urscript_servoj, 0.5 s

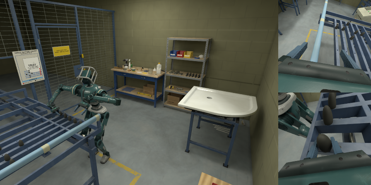R joints 35 91 -72 97 -34 72 -122, 278 -359 20, -13 81 -57, 99 16 0, 40. L joints 103 77 -81 130 -119 66 55, 492 278 319, 85 -9 -52, -10 -99 1, 110. Torso joints 389. Base. Camera 1512 1528 1141, -82 -43 -37, -46 89 0
servoj([0.6159, 1.5846, -1.2501, 1.6871, -0.5954, 1.2551, -2.1274]) # right
rq_move(163) # right
servoj([1.7974, 1.3363, -1.4146, 2.2710, -2.0712, 1.1536, 0.9517]) # left
rq_move(0) # left
set_torso([0.389])
set_base([0.000, 0.000, 0.0000])

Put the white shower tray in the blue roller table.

servoj([0.6165, 1.5834, -1.2495, 1.6830, -0.5955, 1.2582, -2.1281]) # right
rq_move(112) # right
